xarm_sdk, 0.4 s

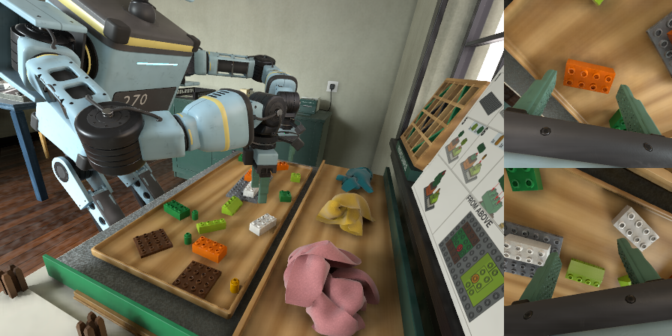R 544 -97 70, 0 0 -100, 55 -83 0, 72. L 513 222 48, 0 0 -100, -76 -65 0, 77. Base. Camera 721 -639 373, -32 86 -39, 93 37 7
right.set_servo_cartesian([543.9, -97.0, 70.2, -179.9, -0.2, 33.5])
right.set_gripper_position(553)
left.set_servo_cartesian([513.3, 221.5, 48.0, 180.0, -0.1, -49.4])
left.set_gripper_position(592)
base.move(0.0, 0.0, 0.0)

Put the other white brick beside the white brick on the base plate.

right.set_servo_cartesian([560.5, -119.5, 70.5, -179.8, -0.2, 16.5])
